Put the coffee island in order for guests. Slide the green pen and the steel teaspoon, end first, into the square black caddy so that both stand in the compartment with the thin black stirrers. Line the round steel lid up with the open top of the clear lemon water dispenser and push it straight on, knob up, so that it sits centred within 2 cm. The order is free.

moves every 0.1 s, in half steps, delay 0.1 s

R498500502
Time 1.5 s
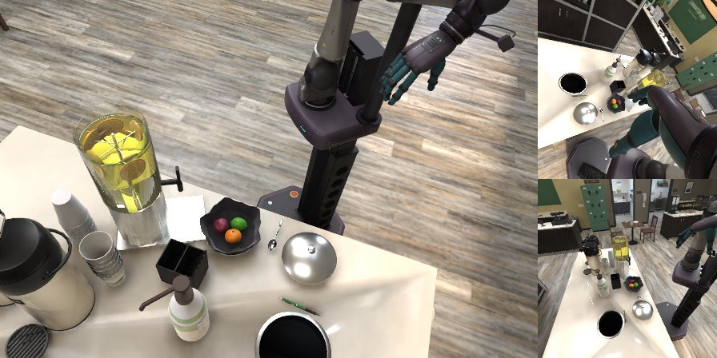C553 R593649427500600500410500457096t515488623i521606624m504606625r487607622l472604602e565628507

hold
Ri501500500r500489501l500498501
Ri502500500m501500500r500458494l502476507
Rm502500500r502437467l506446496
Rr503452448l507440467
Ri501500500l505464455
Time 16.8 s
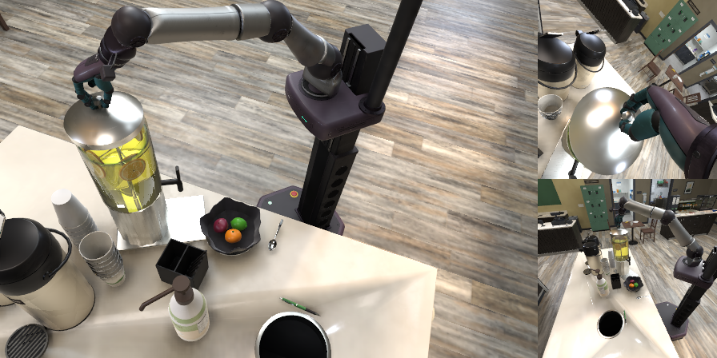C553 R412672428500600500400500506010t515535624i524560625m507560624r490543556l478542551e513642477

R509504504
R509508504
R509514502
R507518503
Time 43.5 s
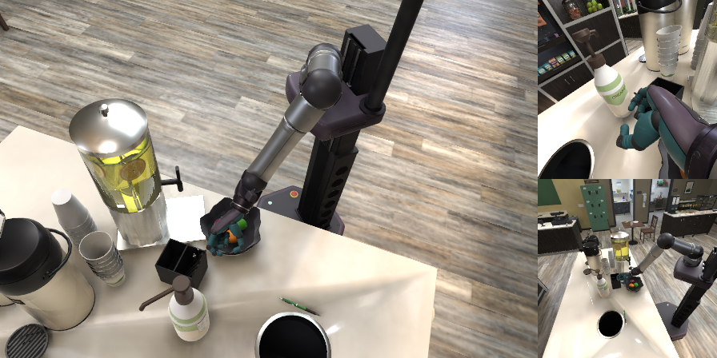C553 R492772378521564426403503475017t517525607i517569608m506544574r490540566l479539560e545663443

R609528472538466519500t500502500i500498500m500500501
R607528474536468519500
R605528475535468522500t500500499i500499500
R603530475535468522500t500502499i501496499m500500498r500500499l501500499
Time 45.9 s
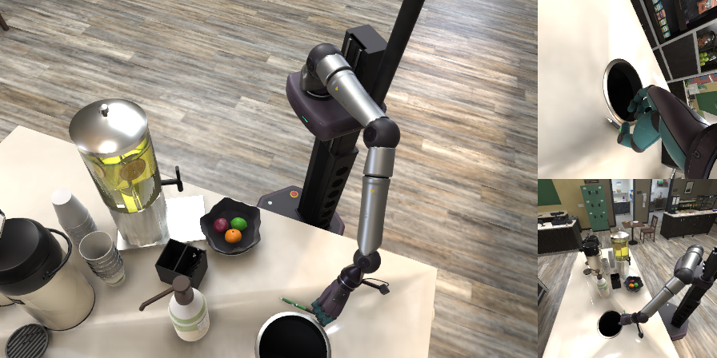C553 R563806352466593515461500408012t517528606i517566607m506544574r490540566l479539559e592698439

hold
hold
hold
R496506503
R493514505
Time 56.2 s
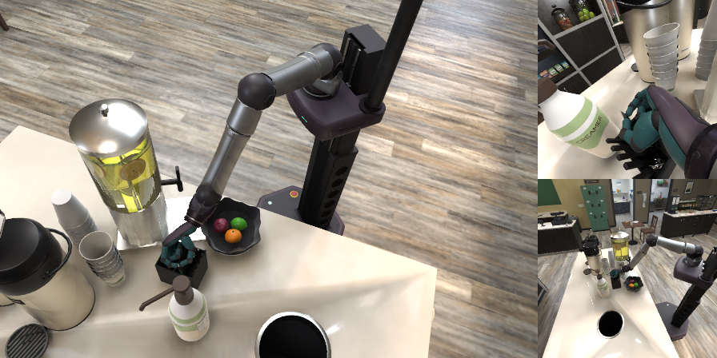C553 R454781372517556419402502481000t518535606i519555608m507544568r490541561l478541555e505680455

Rt500501499
Rt499500500i500499500
Rt500498500i500502500
Rt500496500i499505500
hold
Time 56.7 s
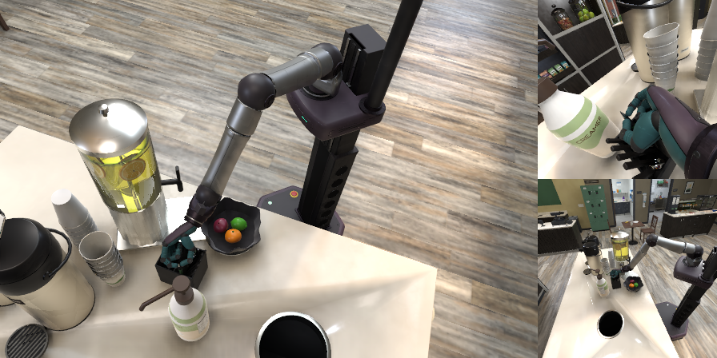C553 R454781372517556419402502481001t517534606i519556608m507544568r490541561l478541555e505680455

Rt500499500i499504500m500500502r500500502l500500502
Rl500499503
Rt500501500m500500502r500500502l501498503
Rm500500502r500500502l501499503
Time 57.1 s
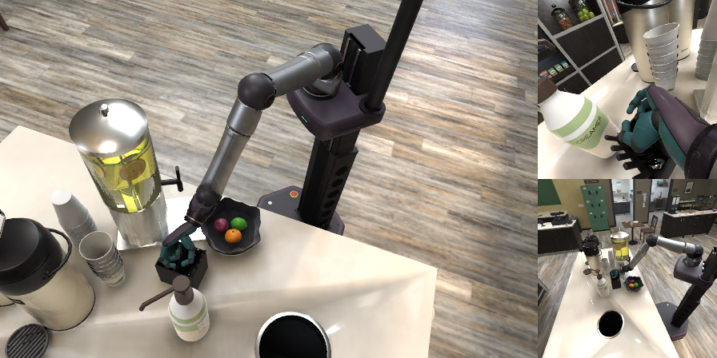C553 R454781372517556419402502481006t517532606i518561608m507544570r490541563l478539558e505680455

Rm500500502r500500502
R501492504m500500502r500500502
R501480504m500500502
R501458504m499500502r500499501
R500432502m499500502e514448509
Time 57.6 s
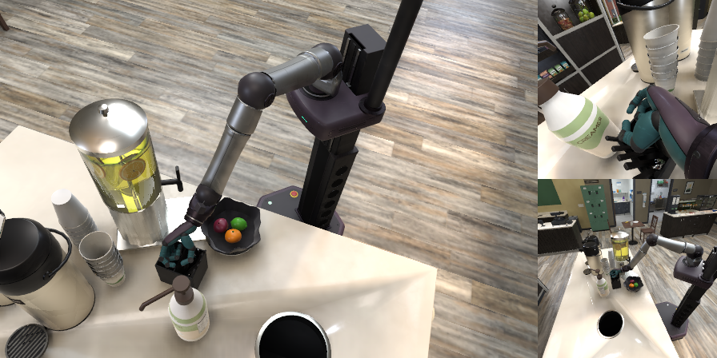C553 R454780372517556419402502481005t517532606i518561608m507544572r490541565l479539559e505679455

R502412502
R502400502m500500501
R503408504
R501424504
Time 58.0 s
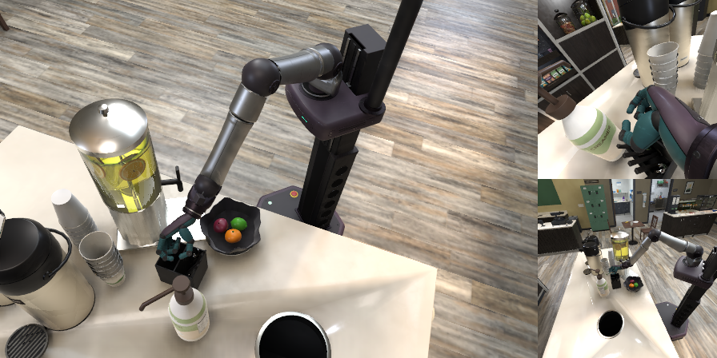C553 R454767372516556419402502482005t517532606i518561608m506543574r490540566l479539560e508670457

R501450504
hold
hold
hold
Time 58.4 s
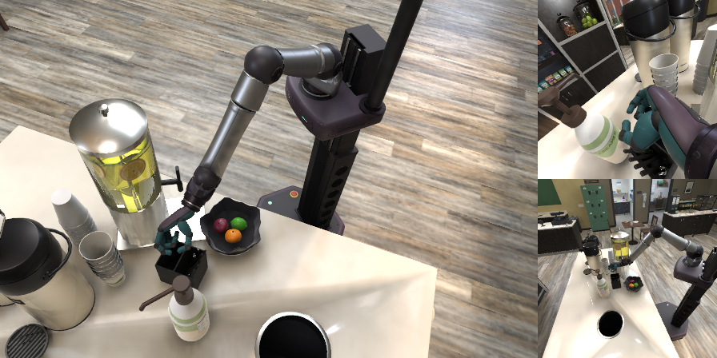C553 R454759372517556419402502482005t517532606i518561608m506543574r490540566l479539560e509662460

hold
R501496504
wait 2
R509492506t500494500i499506499
R518484509t499484502i498518500
R533472514t498483503i497517502
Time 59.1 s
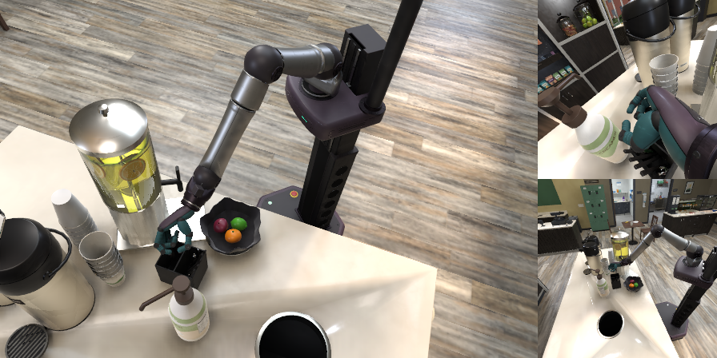C553 R454758372517556419402502481007t517531606i518563608m506543574r490540566l479539560e509662461

R549460519
R560452523t499495501i499504502
R566448524e555442507
R566448525
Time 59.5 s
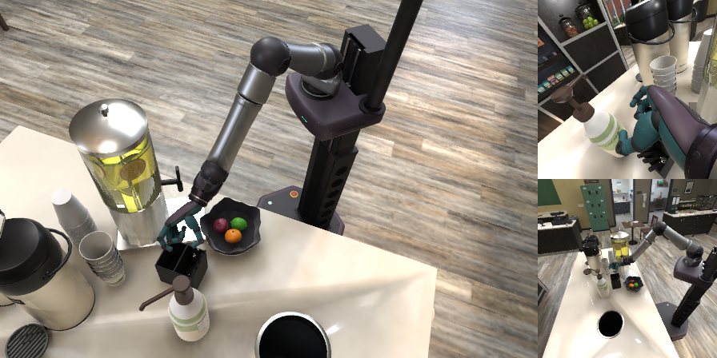C553 R461753374517556419402502482033t515514609i515580610m506543574r490540566l479539560e514655462

R564450524
R553458520
R538468517
hold
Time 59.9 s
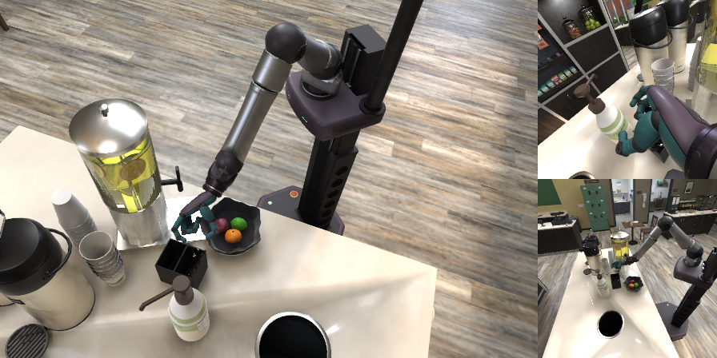C553 R470746377516556419402502482034t515513609i515581611m506543574r490540566l479539560e522646464

R511490506
hold
hold
hold
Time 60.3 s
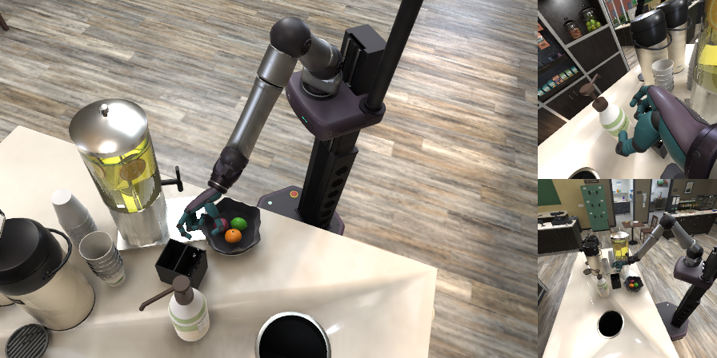C553 R473744378517556419402502482034t515513609i515581611m506543574r490540566l479539560e524644464

hold
hold
hold
hold
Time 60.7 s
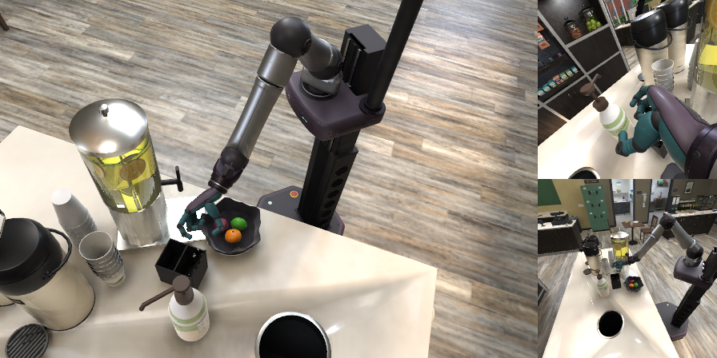C553 R473744378517556419402502481034t515513609i515581611m506543574r490540566l479539560e524644465

hold
hold
hold
hold
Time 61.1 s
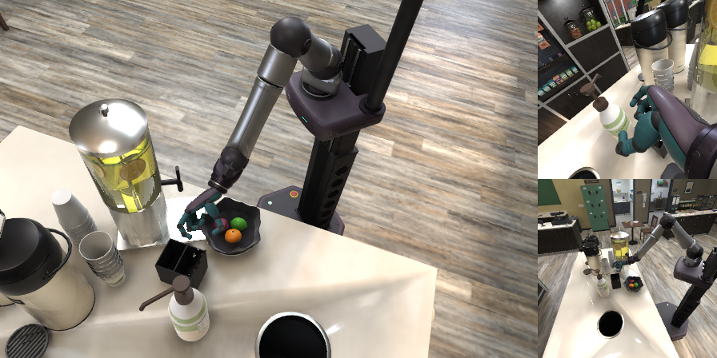C553 R473744378517556419402502481034t515513609i515581611m506543574r490540566l479539560e524644465

done
